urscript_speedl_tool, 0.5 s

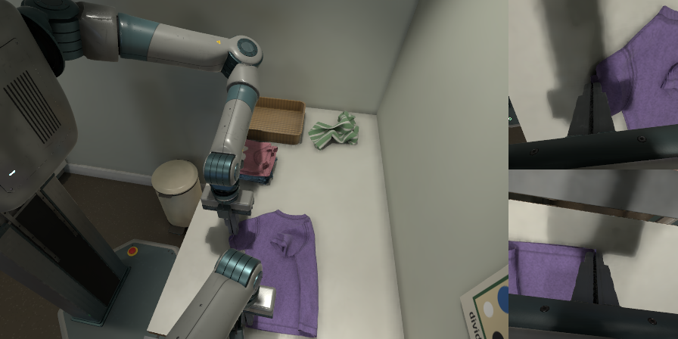R -23 757 206, 4 100 -1, -98 4 20, 2. L -67 751 446, 5 100 -1, 98 -5 -20, 2. Base. Camera 772, -1 74 67, 100 1 0

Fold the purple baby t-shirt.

speedl(in_tool([0.000, -0.021, -0.026, -0.19, 0.00, 0.00]), a=5) # right
rq_move(255) # right
speedl(in_tool([0.007, 0.090, -0.070, 0.12, -0.01, 0.00]), a=5) # left
rq_move(255) # left
set_base([0.000, 0.000, 0.000])
